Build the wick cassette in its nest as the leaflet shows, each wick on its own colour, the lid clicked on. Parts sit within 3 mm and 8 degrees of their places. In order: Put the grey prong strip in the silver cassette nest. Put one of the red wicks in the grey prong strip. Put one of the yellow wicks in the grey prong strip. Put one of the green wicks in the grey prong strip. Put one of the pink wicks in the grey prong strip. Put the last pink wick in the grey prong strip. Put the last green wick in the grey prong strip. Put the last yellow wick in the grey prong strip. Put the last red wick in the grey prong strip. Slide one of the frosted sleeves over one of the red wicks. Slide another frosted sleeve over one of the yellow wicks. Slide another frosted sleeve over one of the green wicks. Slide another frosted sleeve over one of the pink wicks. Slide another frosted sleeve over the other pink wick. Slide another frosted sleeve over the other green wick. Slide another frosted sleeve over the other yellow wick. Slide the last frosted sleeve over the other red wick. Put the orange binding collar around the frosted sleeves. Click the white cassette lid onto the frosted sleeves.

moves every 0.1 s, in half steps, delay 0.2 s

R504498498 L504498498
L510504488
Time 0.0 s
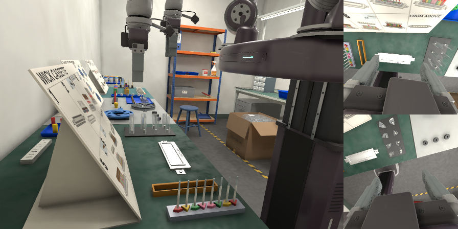C514 R494495461500600500484500599094e536383448 L473515398500600500484500599094e516408376

L521510474501500502493
L535520454501498502500
L549528436500496500495
L555534426
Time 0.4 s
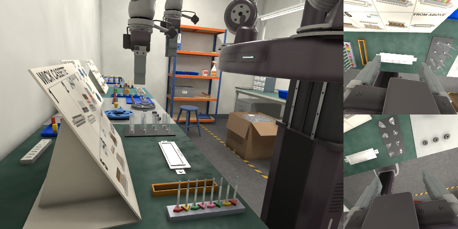C514 R494495461500600500484500599094e536383448 L476517393499600500483500599087e517407373

L557534426500498500495
L557534426500498500500
L557534426500496500496
L558538427
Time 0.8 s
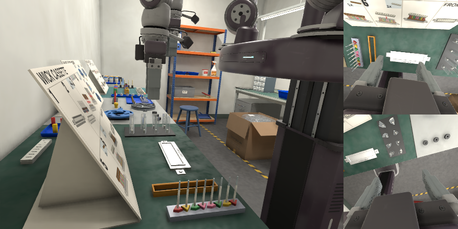C514 R494495461500600500484500599094e536383448 L488525378499600501481499598077e518406367

L560540426497496499495
L559540425
L556538424500498500495
L557536421500498500500
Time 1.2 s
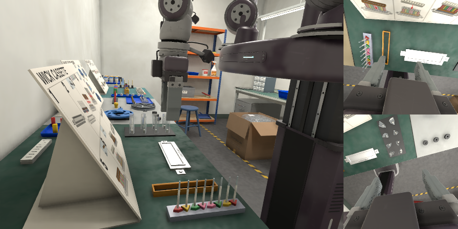C514 R494495461500600500484500599094e536383448 L499532364500600500479500598068e517407361

L556534419500496500495
L559536420
L558534423498496501500
L551528435
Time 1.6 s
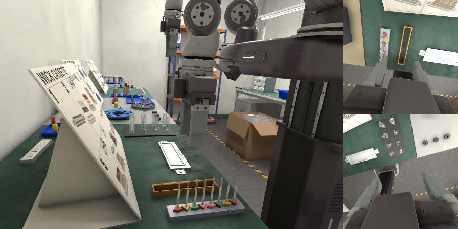C514 R494495461500600500484500599094e536383448 L512541346500600501477499597058e513414345

L538522450497498499500
L524514471
L508506489497500499503
hold
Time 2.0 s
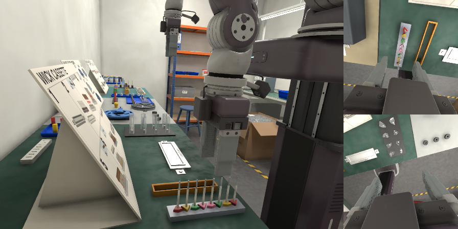C514 R494495461500600500484500599094e536383448 L521546335500600501475499597058e514420332

L500498500500500500497
hold
R502498499
hold
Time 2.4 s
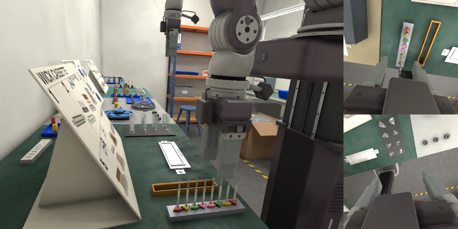C514 R494495461500600500484500599094e536383448 L521546335500600500475500597056e514420332

L500500500
hold
L502500499500500500497
L498510501
L495526504500500500496
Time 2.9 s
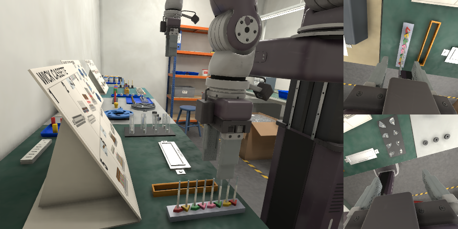C514 R494495461500600500484500599094e536383448 L521547334500600500475500597054e514420332

L492544506
L490556507
L494558505
L499552503499500503497
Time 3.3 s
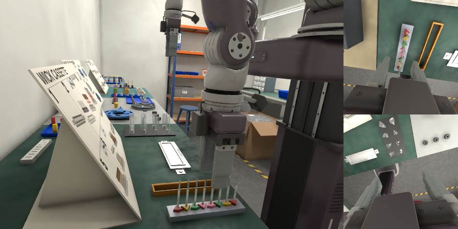C514 R494495461500600500484500599094e536383448 L519556336500600500475500597050e509429333

L501546502
L503544501
L502540499500500500500
L500530500
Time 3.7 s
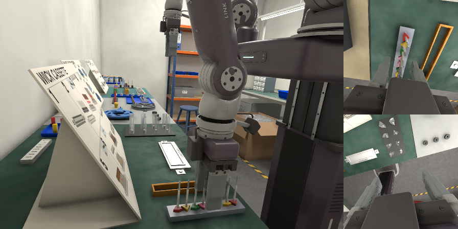C514 R494495461500600500484500599094e536383448 L518567336500600500475500597047e505441333

L500518500
hold
hold
hold
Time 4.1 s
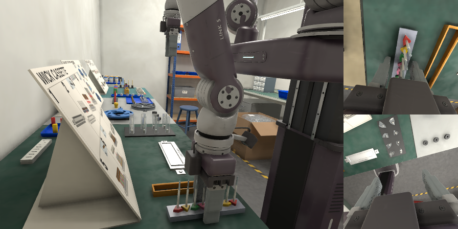C514 R494495461500600500484500599094e536383448 L518571336500600500475500597047e504446332

hold
L502498499
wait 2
L503498501500500500460
L503498501500500500460
L502498499500500500461
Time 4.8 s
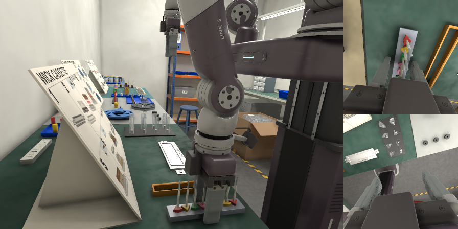C514 R494495461500600500484500599094e536383448 L518571336500600500475500597039e504446332

L502498499
hold
hold
L503486501
L501474502
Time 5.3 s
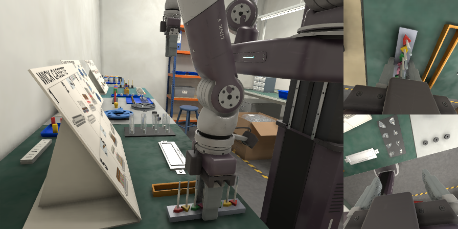C514 R494495461500600500484500599094e536383448 L518571336500600500475500597030e504446332

L499462507500504500500
L498456514500510500500
L495456527500520500500
L492464537500530500500
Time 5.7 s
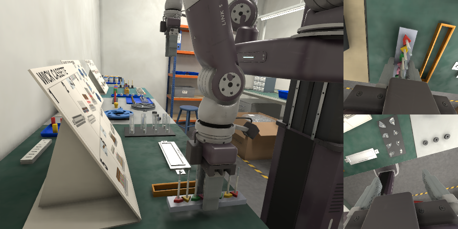C514 R494495461500600500484500599094e536383448 L518564337500600500479500598030e506438335

L489476545500536500500
L486484549502536499500
L487492546502536499500
L487498546503536501500
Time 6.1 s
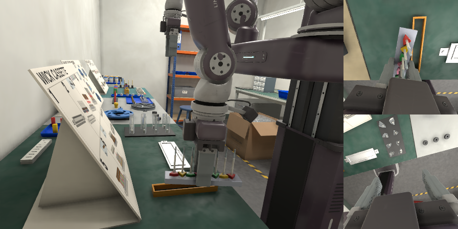C514 R494495461500600500484500599094e536383448 L516559345500600499499501600030e506433343

L490500547503536501500
L490502547500536500500
L487502546500536500500
L487502546502536499500
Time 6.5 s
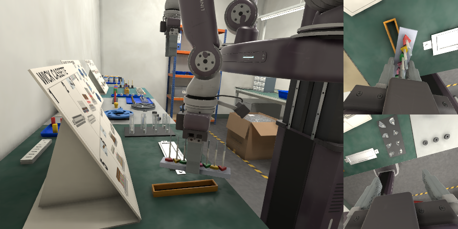C514 R494495461500600500484500599094e536383448 L512558357500600500529501596030e506431358

L487500546503536501500
L489498545503536501500
L489498545500536500500
L489500545500536500500
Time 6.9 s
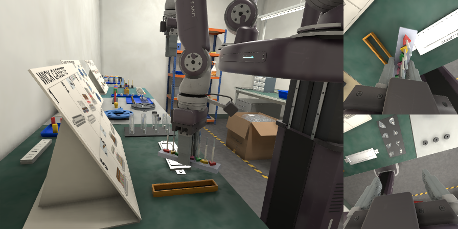C514 R494495461500600500484500599094e536383448 L509558367500600500553500585030e507432367

L489500545500536500500
L488500544502536499500
L488500544503536501500
L490500543501534502500
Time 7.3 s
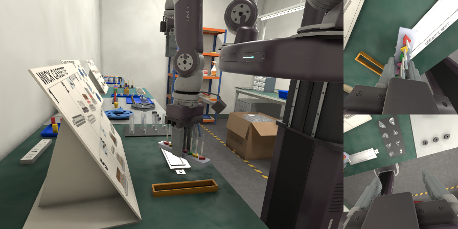C514 R494495461500600500484500599094e536383448 L506559377500600500574500567030e509432375

L490498543500534500500
Re500498500 L489498545500536500500e520504523
L489500545500536500500e519508522
Re504502498 L491504545503532501500e513512523
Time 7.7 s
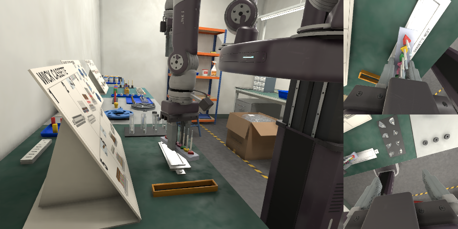C514 R494495461500600500484500599094e536383448 L503559386500600500589500546030e512433381

L493518541503524501500
L495530540500518500500
L496528533500512500500
L497520521501506502500
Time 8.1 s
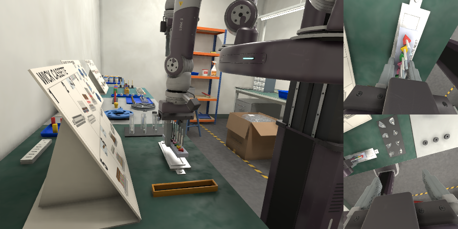C514 R494495461500600500484500599094e536384448 L501563396501600500596500528030e514438387

L501510511503504501500
hold
hold
L501498497
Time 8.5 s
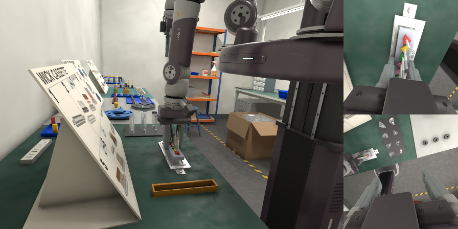C514 R494495461500600500484500599094e536384448 L501566399500600501597500524030e514441389

hold
hold
L501502497
L499506498
L499508498
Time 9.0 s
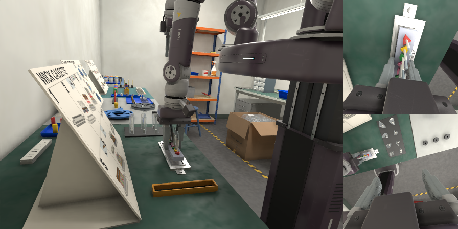C514 R494495461500600500484500599094e536384448 L501566399500600501597500524030e514441389

L499508498
hold
hold
L502498499
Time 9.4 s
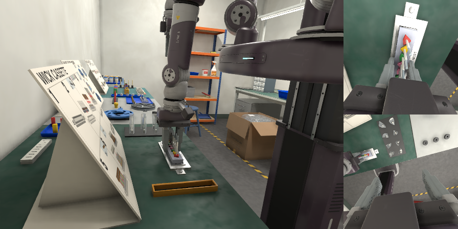C514 R494495461500600500484500599094e536384448 L500568399500600501597499525030e513443389

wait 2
L502500499
L502502499
L502502499
L502502499
L502504499
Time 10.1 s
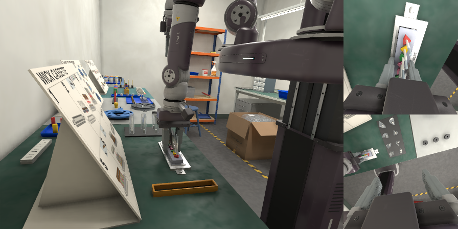C514 R494495461500600500484500599094e536384448 L500568399500600501597500525030e513443389

hold
hold
hold
L501504497
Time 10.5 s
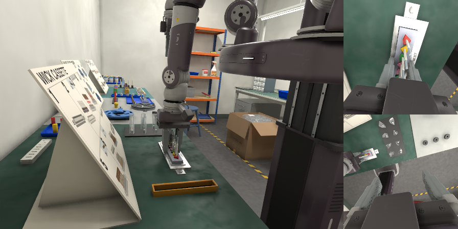C514 R494495461500600500484500599094e536384448 L500569399500600500597500525030e513444390

hold
hold
hold
L501504497500500500515
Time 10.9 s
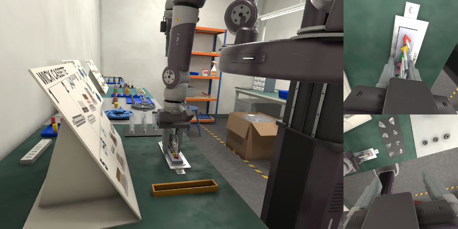C514 R494495461500600500484500599094e536384448 L500569399500600500597500525030e513444390

L501504497500500500514
hold
hold
hold
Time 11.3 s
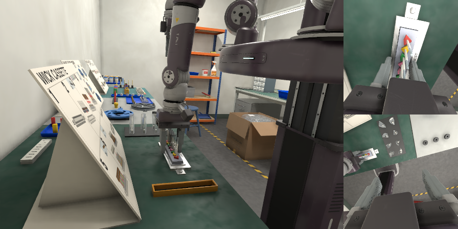C514 R494495461500600500484500599094e536384448 L500569399500600500597500524043e513444390

hold
L505494497
L505482497
L504464498
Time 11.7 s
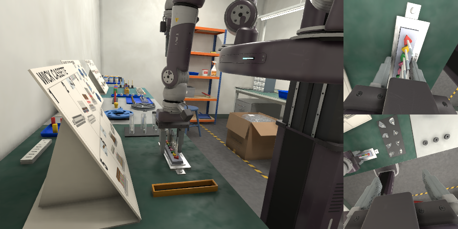C514 R494495461500600500484500599094e536384448 L500569399500600500597500525044e513444389

L503452496
L504438489
L506426479
L509426464
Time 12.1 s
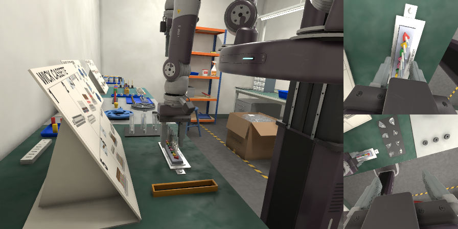C514 R494495461500600500484500599094e536384448 L500561398500600500597500525044e515434387

L515436448499500498504
L520456432
L525472419
L528476411
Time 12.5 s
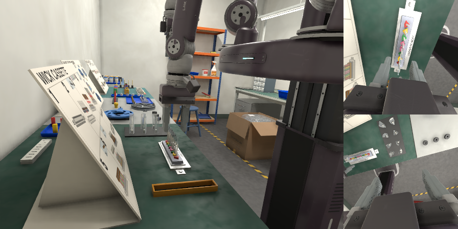C514 R494495461500600500484500599094e536384448 L502547390500600501597500524048e518421379

L529474408
L530476410
Re500498500 L531476412e516474432
L531476412e521476430
